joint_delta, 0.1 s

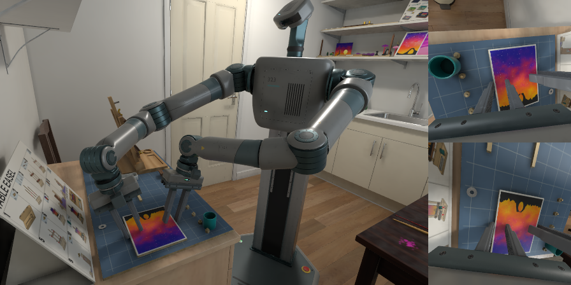R joints 66 26 -70 53 81 -94 -39, 696 -263 829, -25 13 -96, -85 45 29, 32. L joints 69 -6 -94 79 54 -76 -29, 585 -203 828, 26 -13 -96, 85 -45 29, 32. Torso joints 763. Base. Camera 1107 246 1324, -83 -47 -31, -51 86 5

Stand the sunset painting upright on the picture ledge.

R496504501514502498509498 L500495501486499507493498 B500500500
